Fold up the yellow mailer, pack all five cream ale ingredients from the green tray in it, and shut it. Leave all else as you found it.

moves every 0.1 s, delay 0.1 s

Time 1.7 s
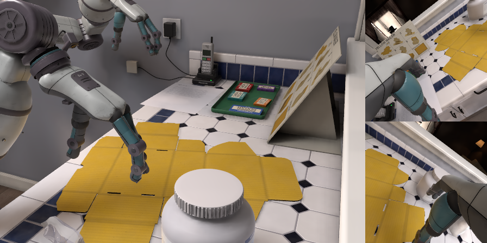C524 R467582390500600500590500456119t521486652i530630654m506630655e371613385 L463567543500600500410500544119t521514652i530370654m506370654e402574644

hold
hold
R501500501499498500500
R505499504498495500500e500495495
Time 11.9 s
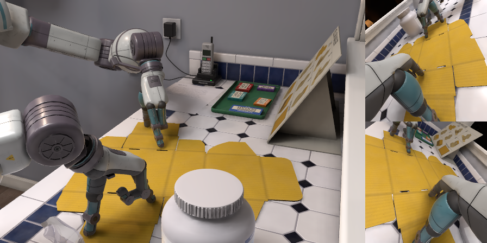C524 R471615397501600501576499566086t519486652i522631652m508554593e346573343 L482614486501600499467501594085t523514652i522372653m508446593e431589612

R493502509501506499500i500498501 L512502507499506500500t499499500i500499499
R491502511500507500500t503501501 L513502507499507500500i500502500
R491502512500507500500t503502501 L515502507499508500500i500502501
R491502513501508499500t503502501 L516502507499508500500t497498500
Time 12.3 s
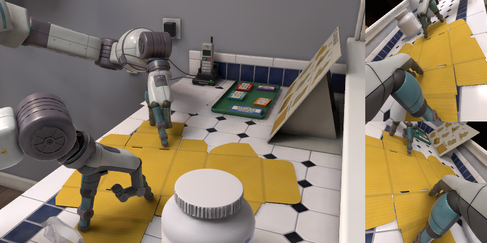C524 R467615401501600500582499558087t521485651i522630653m508554593e343573341 L487615489500600499477501597086t523515651i522370652m508446593e432589611

R491502513501508499500 L516502507500508500500
R491502513501508500500t503503501e493498497 L515502507500508500500t497498500
R491502513501507500500 L514502506499507500500t497499500
R493501512501506499500t503503501 L512501505499506499500
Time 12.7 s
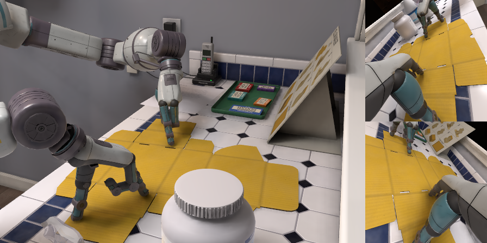C524 R463615406501600500588499548086t522486652i522630653m508554593e341572340 L493615492500600499488501599085t521514651i522370653m508446593e434588609

R494502510501505499500 L510502504499506499500
R496500506500504500500 L507500502499504500500t499498500
R498496503 L504496501t500495501
R500485502 L502485500t500494501
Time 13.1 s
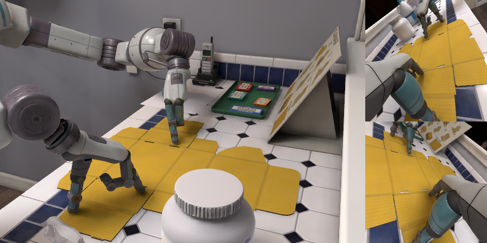C524 R462614409501600500590499543084t523487652i522630653m508554593e340572340 L496614493500600498493502600084t520512651i522370653m508446593e435588608

R500470500t499500500 L500470501t501498501
R499470500t498499500 L499471501t501502500
R499485500 L499486501t501504500
Rt499499500 Lt500503500
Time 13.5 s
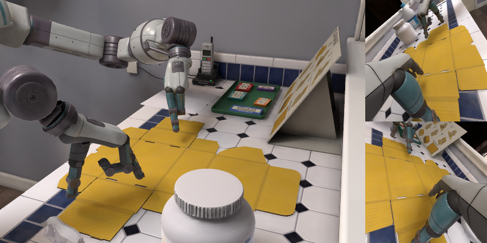C524 R461604409501600500590499543085t522486652i522630653m508554593e341569340 L496605493500600498493502600083t521512652i522370653m508446593e436585607

Lt500502500
L501500500
hold
hold
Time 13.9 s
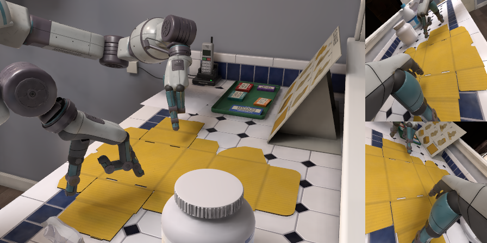C524 R462604409501600500590499543085t521486652i522630653m508554593e341569340 L496605493500600498493502600085t521514652i522370653m508446593e436585607

L500499500
hold
hold
hold
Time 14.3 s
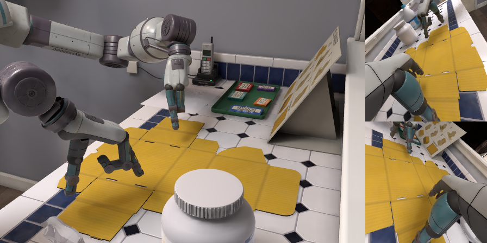C524 R462604409501600500590499543085t521486652i522630653m508554593e341569340 L496604493500600498493502600085t521514652i522370653m508446593e436585607

R503501499501500499500t500503501i500499500 L502500498
R520503495502497495500t500509501i500496501 L517502490496498498500t500497501i500504501
R539506490502494491500t500512501i500494502e513508507 L534505480492496496500t500493502i500507502e506509484
R549508487503492490500t500512500i500491501e517510510 L543509475490495496500t500490501i500509501
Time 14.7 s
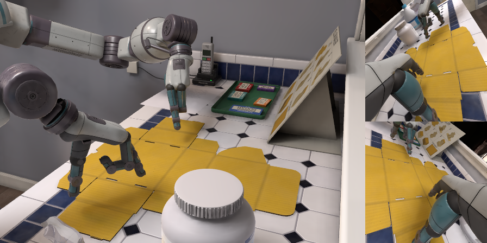C524 R467605408506600502589494546078t522493653i522627653m508554593e344571341 L500604490502600494491506599082t522512652i522373654m508446593e438587603

R551508485503492489500t500510500i500490501e519512512 L545509475489494495500t500489501i500510501
R549507486503492488500t500510500i500490500e519515514 L543508476489494494500t500490500i500510500
R545506487503493488500t500510500i500491500e519515515 L539505478490494494500t500490500i500510500
R528504492502496492500t500510496i499490500 L525503486493496496500t500491500i500510500
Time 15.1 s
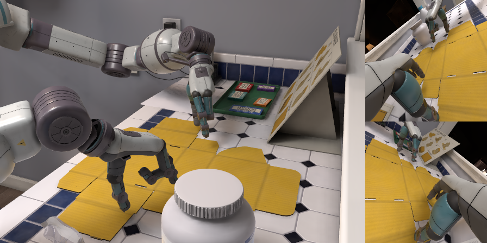C524 R489608402520598508580479556057t522506653i522614655m508554593e353576347 L519608479508598480485521596062t522498654i522387655m508446593e441593593

Rt501511489i500489496 Lt500491499i500510496
R500500500i501489490 Lt500491495i500510490
R499499500t499500498i500495493 Lt501491489i500505493
Rt500501497i501497492 Lt501494490i501504492
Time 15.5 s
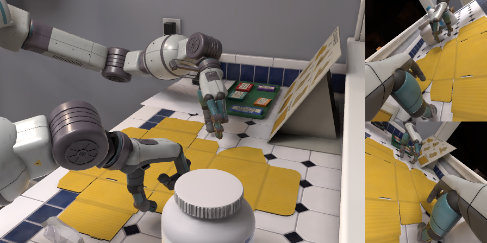C524 R494608401525596510578474557038t522518644i522598647m508554593e354577348 L523608476511596476483526595040t522484649i522401647m508446593e441594592

Rt499504493i501499493 Lt500500498i501502495
R500503500t501502495i501498496 L501503499t500498496
R500508501 L500508499t500496496i500501501m500500499
R500514502 L499514498t501493496i500504502m500500497
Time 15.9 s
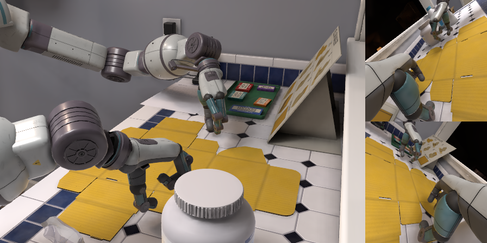C524 R494609401525596510578474557034t523521639i523597641m508554593e354578348 L524609476511596476483526595036t523481643i523404642m508446593e441595592

R500517502 L498518498t500500501i500501499m500499500
R501516503 L499517498t500502499i500499498m500500501
R501510505 L499510496
R502504507 L498503494
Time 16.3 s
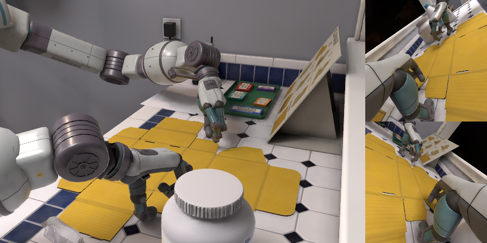C524 R494616402525596510578474557035t523520639i523596641m508554593e354581349 L523615475511596476483526595033t523479640i523405642m508446592e440597591

R503502508 L497502492
R503501507 L498501492
R503498505 L499497495t501501501
R503494504 L499493496
